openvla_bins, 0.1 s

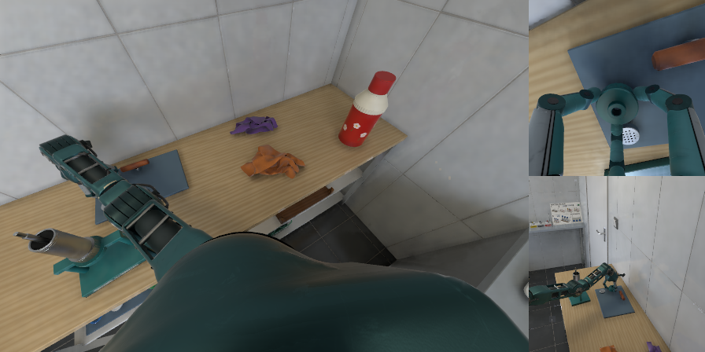R -588 32 649, -8 51 86, 94 32 -10, 51, tips 0 -33 151, 30 17 152, -30 17 151. Base. Camera 600, 0 -55 -84

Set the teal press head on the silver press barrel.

128 124 122 128 128 128 63 128 128 128 128 128 128 128 128 128 128 128 128
